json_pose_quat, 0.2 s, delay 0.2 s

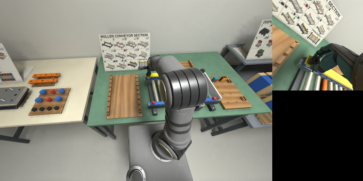R 520 20 938, -1 2 -100, 98 -20 -1, 26, tips 11 20 104, 20 59 105, 5 59 105. Base. Camera 11 153 1466, 57 -4 -82, -7 -100 0
{"arm": {"position": [0.520, 0.020, 0.938], "rotation": [0.010, -0.776, -0.631, -0.003], "gripper": 0.026, "thumb": [0.011, 0.020, 0.104], "index": [0.020, 0.059, 0.105], "middle": [0.005, 0.059, 0.105]}, "base": [0.000, 0.000, 0.000]}

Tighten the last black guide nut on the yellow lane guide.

{"arm": {"position": [0.521, 0.020, 0.937], "rotation": [0.003, -0.979, -0.202, 0.000], "gripper": 0.012, "thumb": [0.016, 0.035, 0.100], "index": [0.019, 0.051, 0.103], "middle": [0.005, 0.050, 0.102]}}
